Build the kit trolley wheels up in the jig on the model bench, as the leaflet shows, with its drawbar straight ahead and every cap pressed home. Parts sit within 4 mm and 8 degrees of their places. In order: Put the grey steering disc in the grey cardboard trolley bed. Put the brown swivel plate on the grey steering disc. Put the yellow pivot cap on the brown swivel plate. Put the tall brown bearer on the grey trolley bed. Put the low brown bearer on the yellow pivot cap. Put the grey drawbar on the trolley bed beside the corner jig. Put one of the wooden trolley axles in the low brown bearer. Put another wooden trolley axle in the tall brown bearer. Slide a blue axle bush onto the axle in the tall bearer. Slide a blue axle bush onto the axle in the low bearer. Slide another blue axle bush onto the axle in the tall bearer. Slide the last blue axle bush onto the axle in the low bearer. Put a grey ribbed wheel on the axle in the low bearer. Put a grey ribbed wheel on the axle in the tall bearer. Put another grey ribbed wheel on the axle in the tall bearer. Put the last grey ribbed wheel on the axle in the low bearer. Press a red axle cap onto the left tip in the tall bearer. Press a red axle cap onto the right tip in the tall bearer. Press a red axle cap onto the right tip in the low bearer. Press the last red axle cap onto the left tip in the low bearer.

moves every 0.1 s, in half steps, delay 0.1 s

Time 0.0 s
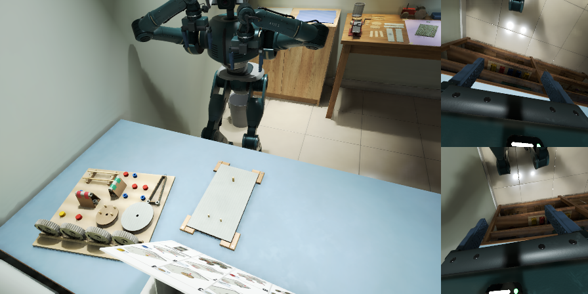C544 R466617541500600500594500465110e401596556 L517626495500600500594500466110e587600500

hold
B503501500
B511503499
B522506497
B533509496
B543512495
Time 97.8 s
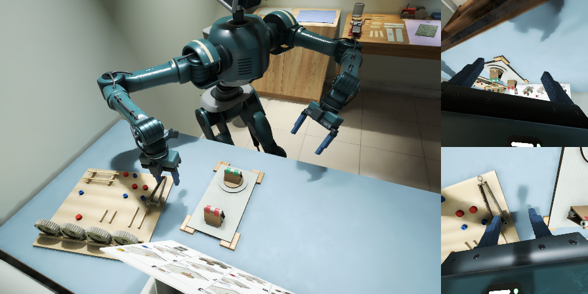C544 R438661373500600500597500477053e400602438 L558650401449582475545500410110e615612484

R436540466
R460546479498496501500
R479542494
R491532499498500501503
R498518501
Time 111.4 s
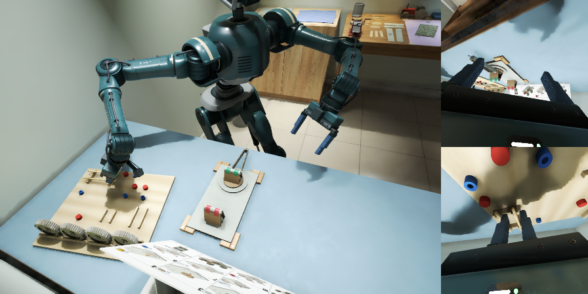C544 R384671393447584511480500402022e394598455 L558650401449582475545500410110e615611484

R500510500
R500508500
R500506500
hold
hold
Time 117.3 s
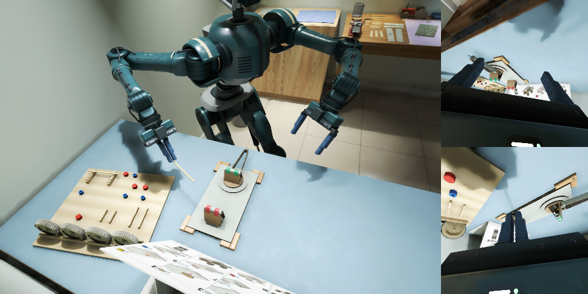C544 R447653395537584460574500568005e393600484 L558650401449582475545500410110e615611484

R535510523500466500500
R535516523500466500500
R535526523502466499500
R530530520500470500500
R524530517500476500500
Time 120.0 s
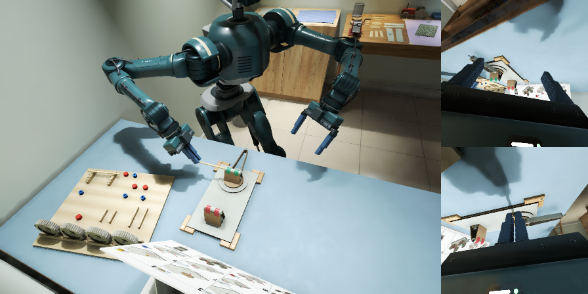C544 R466662399550584478541500591005e392604470 L558650401449582475545500410110e615611484

R511500496
R511500496
R511500496
R509500495
R509500495
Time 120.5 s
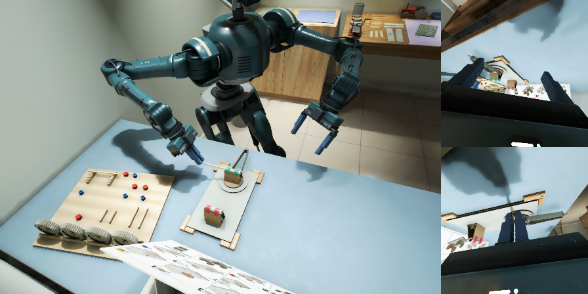C544 R469662398550584478541500591005e392604466 L558650401449582475545500410110e615611484

R511500494
R511500494
R511500494
R511500496
R511500496
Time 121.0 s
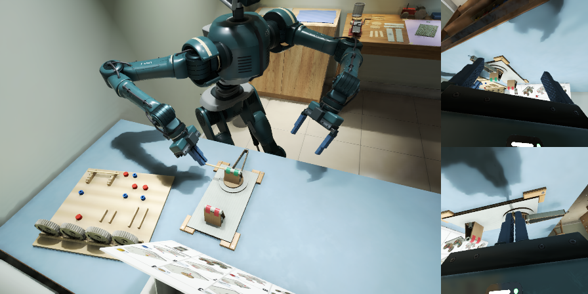C544 R472662397550584478541500591005e393603462 L558650401449582475545500410110e615611484

R511500494
R511500494
R511500494
R511500496e502508487
R511500494
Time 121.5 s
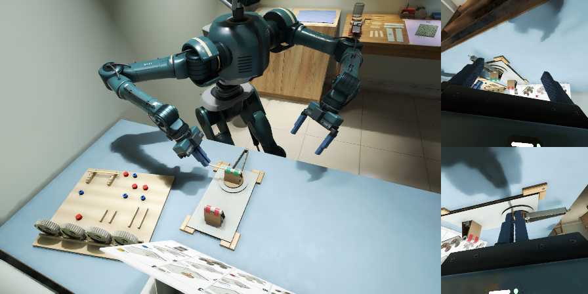C544 R475662396550584478541500591005e393604459 L558650401449582475545500410110e615611484

R511500494
R498500501
hold
hold
hold
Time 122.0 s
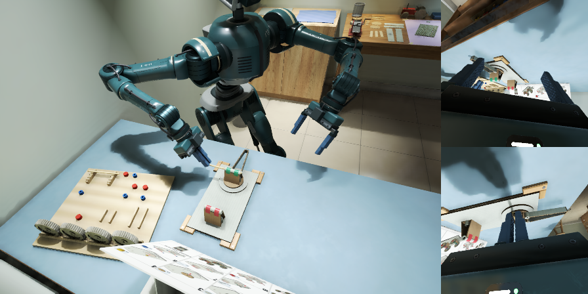C544 R475662395550584477541500591005e393604459 L558650401449582475545500410110e615611484

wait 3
R502500499
R504500499
R508500498
R510500497
R509500495
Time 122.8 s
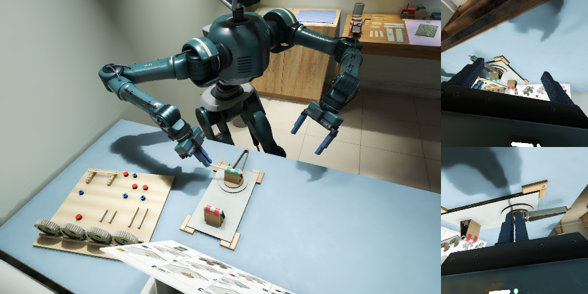C544 R476662395550584478541500591005e393604457 L558650401449582475545500410110e615611484

R511500494500498500500
R513500494
R500500500500500500500
hold
hold
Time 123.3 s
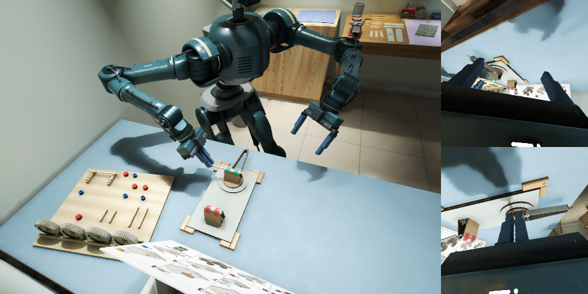C544 R477662395550584478541500591005e394604456 L558650401449582475545500410110e615611484

hold
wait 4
R502500499
R506500498
R508500498
R508500498
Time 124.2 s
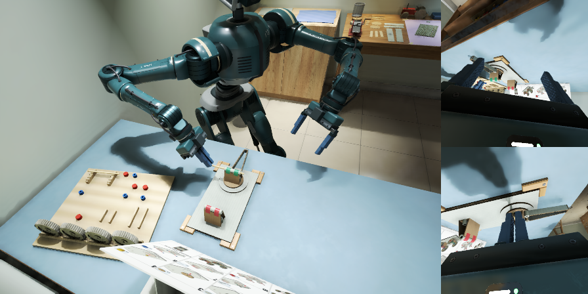C544 R477662394550584478541500591005e394604455 L558650401449582475545500410110e615611484

R508500498
R507500496
R507500496
R507500496
R507500496
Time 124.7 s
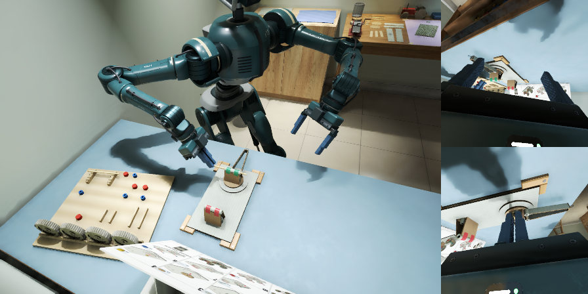C544 R479662394550584478541500591005e394604452 L558650401449582475545500410110e615611484

R509500495
R509500495
R508500498
R508500498
R508500498
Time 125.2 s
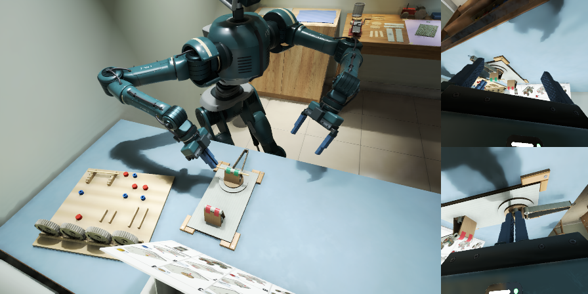C544 R481662393549584478541500591005e395604450 L558650401449582475545500410110e615611484

R507500496
R507500496
R505500496
R504500499
R504500499
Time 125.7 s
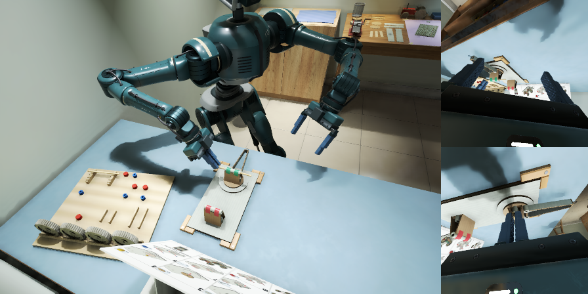C544 R483662392549584478541500591005e396604447 L558650401449582475545500410110e615611484

hold
hold
hold
R500500500500500500517
hold
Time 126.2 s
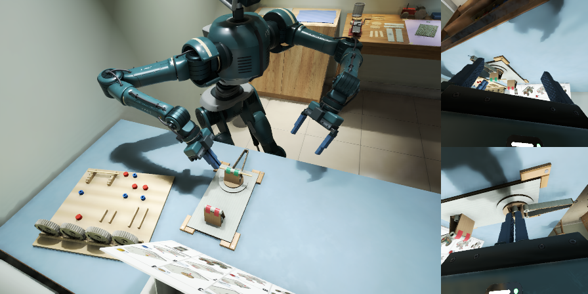C544 R483662392550584478541500591005e396604447 L558650401449582475545500410110e615611484

hold
hold
hold
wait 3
R489488504
R475476508
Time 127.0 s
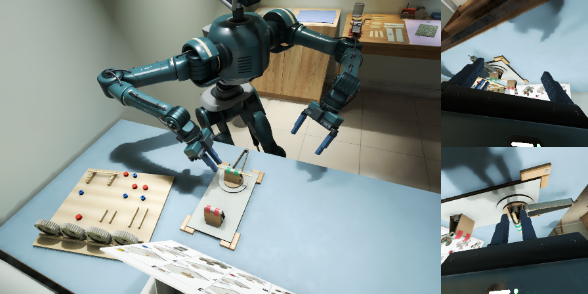C544 R483662392550584478541500591022e395604448 L558650401449582475545500410110e615611484

R461466508500504500500
R449464506500510500500
R441472498501520502500e489506558
R434482490503530503500
R431488482503536503500
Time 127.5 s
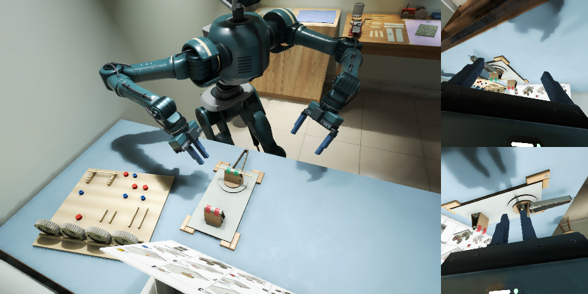C544 R469654392545585472553500585022e393604462 L558650401449582475545500410110e615611484

R433490482503536503500
R433490482503536503500e498496534
R431490482504536505500
R431490482503536503500
R434492485503534503500
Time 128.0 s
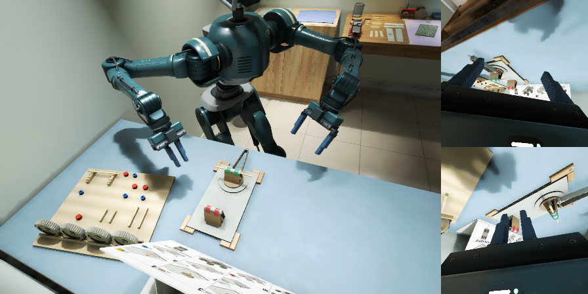C544 R451651387532587462578499563022e392602471 L558650401449582475545500410110e615611484

R439492486501534504500e500496521
R446494488501536502500
R455498491500536500500
R460500494500536500500
R463500495501536502500
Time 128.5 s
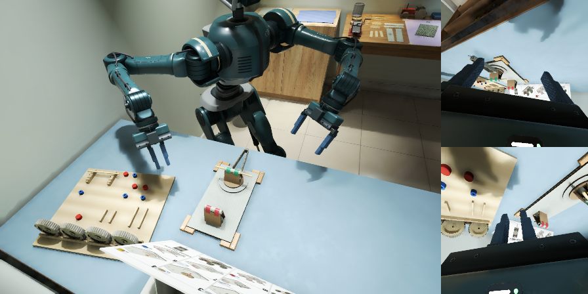C544 R437650385517587455594500535022e392601476 L558650401449582475545500410110e615611484

R463500495500536500500
R461500498500534500500e500500506
R461500498500534500500 Le500500500
R463500495500536500500e500496500
R461502496500536500500
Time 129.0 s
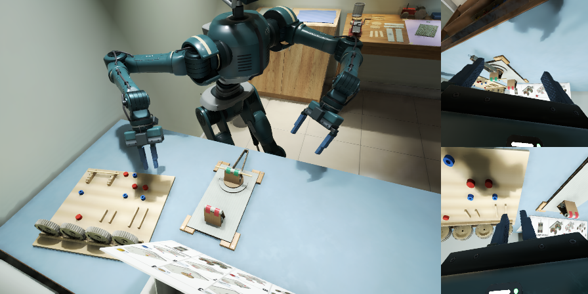C544 R427650384502588452600500503022e393601477 L558650401449582475545500410110e615611484

R461498496500536500500
R460502498500536500500
R461500496500534500500
R461500498500534500500
R462500500501536502500
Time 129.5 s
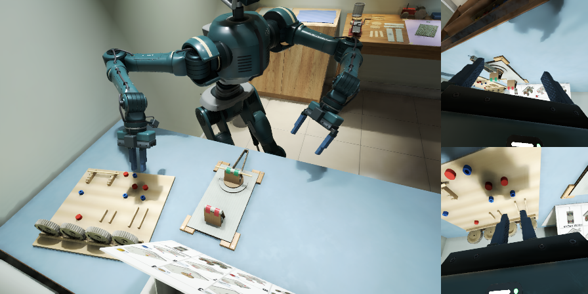C544 R417650383486588454596499471022e393598476 L558650401449582475545500410110e615611484

R463500497501536502500
R463500497500536500500e500504485
R462500500500534500500
R463500503500534500500
R468502506500536500500
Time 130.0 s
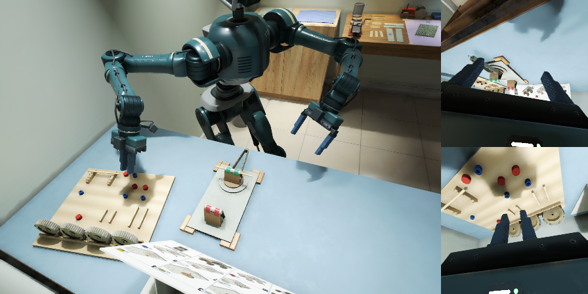C544 R407650383472588461581500442022e392598473 L558650401449582475545500410110e615611484

R473508513499536503500
R476510518499534503500
R479508519499534503500
R479508519501536502500
R479510519501536504500e500504487
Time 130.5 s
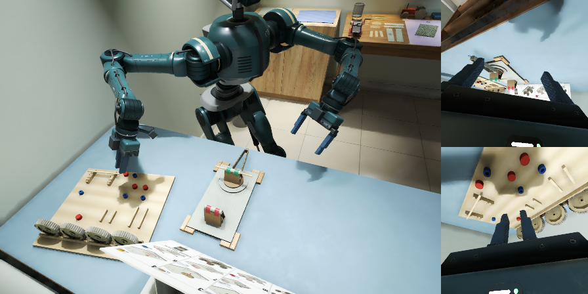C544 R401652387460587471558500419022e393596471 L558650401449582475545500410110e615611484

R479510519499536503500
R479508519499536503500
R479508519499536503500
R479510519501534502500
R479510519501534502500
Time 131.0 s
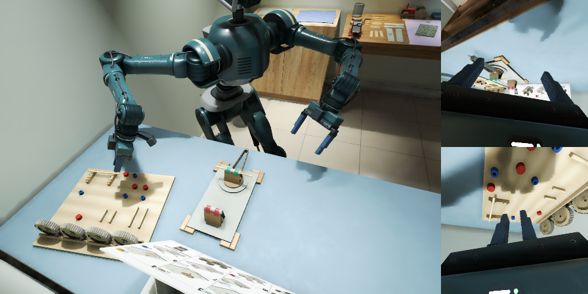C544 R395655392450586486529501404022e393597468 L558650401449582475545500410110e615612484

R481508519499536503500
R481508521499536503500
R481508521499536503500e499508490
R479510519501534502500
R481512519501534502500
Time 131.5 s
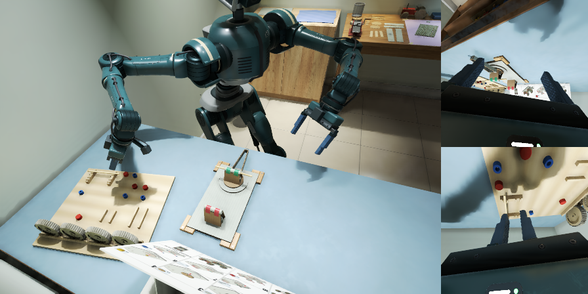C544 R390657397447585502496500400022e393598465 L558650401449582475545500410110e615611484

R481518521501530502500
R482532516499520503500
R484546509499510503500
R487546504
R492534502
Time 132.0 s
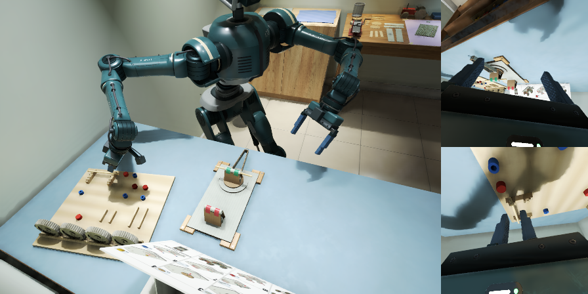C544 R385666401446584510480500402022e393598463 L558650401449582475545500410110e615611484

R497518503
hold
hold
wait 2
R501504502
R501506502
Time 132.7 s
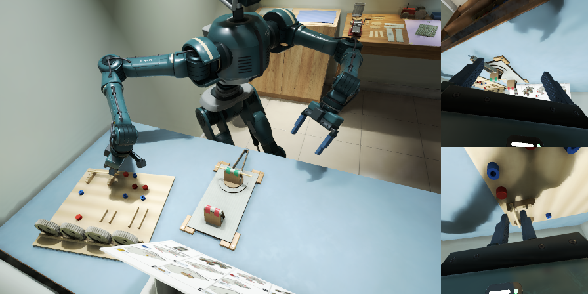C544 R385668401446584510481499402022e393599463 L558650401449582475545500410110e615611484

R501508502502502499500
R503510501
R503512501
R500512500e500508500
R500510500
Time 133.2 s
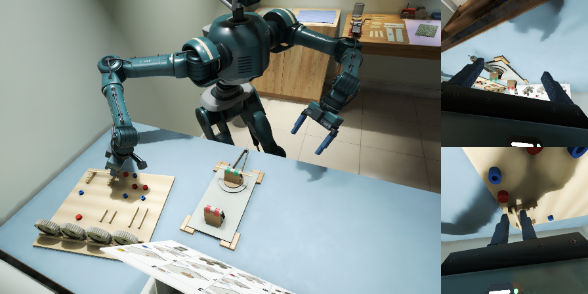C544 R385671402447584511480500402022e393599462 L558650401449582475545500410110e615611484

R500508500
R500506500
hold
hold
hold
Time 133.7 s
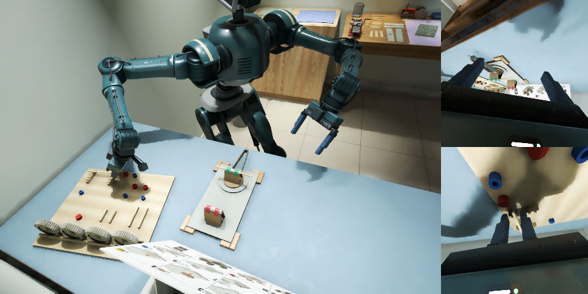C544 R385673402447584511480500402022e393600462 L558650401449582475545500410110e615612484

R500500500500500500478
hold
hold
hold
hold
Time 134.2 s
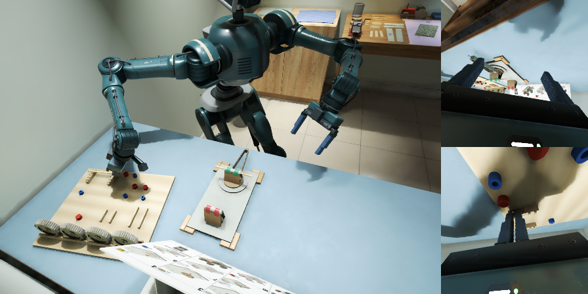C544 R385673402447584511480500402005e393600462 L558650401449582475545500410110e615612484

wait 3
R500484500
R500466500500498500500
R504444499500494500500
R507430496500490500500
R513422489500480500500
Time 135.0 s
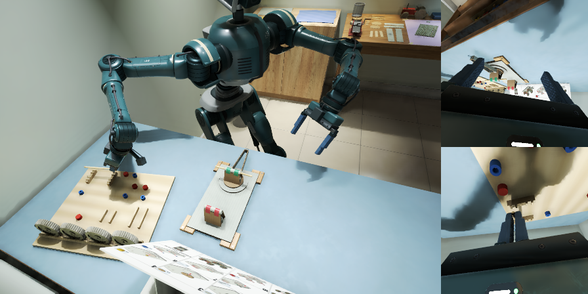C544 R386662401446584509484500401005e393598465 L558650401449582475545500410110e615612484

R518422484500472500500e500492519
R521438481500468500500
R520458479500466500500
R520478479500466500500
R521490481500466500500
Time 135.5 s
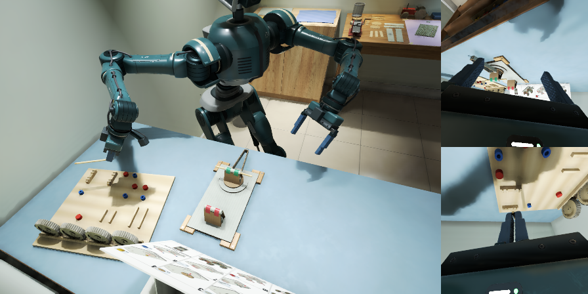C544 R391648396446584493512500401005e393596469 L558650401449582475545500410110e615612484

R522498483500466500500
R521500481498466501500
R521500481498466501500
R522500483500466500500
R522500483500466500500e500508513
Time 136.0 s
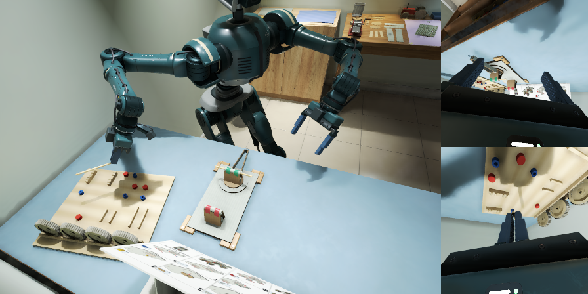C544 R397647392450584477543500409005e393595472 L558650401449582475545500410110e615612484

R522500483500466500500
R524500482500466500500
R524500482500466500500
R522500483499466498500
R522500484499466498500
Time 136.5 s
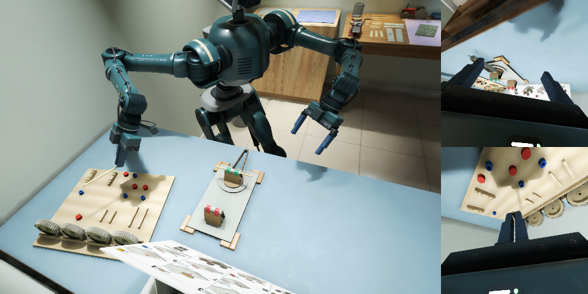C544 R403647387460584463568500427005e393596475 L558650401449582475545500410110e615612484

R524498484500466500500
R526498483500466500500
R525500481500466500500
R524500484498466501500e500510506
R522500484498466501500
